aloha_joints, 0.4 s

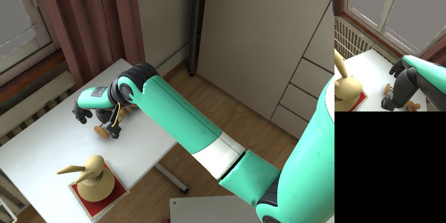R joints 45 -11 111 11 -63 -12, 444 -279 799, 5 2 -100, 84 -55 3, 82, tips 21 7 153, 30 109 155, 5 109 155. Camera 277 177 1525, -3 -56 -83, -100 5 0
[0.782, -0.185, 1.942, 0.185, -1.102, -0.214, 0.69, 0.021, 0.007, 0.153, 0.030, 0.109, 0.155, 0.005, 0.109, 0.155]

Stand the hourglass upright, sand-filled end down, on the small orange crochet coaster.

[0.752, -0.150, 1.812, -0.025, -0.934, -0.199, 0.69, 0.021, 0.006, 0.153, 0.030, 0.109, 0.155, 0.005, 0.109, 0.155]
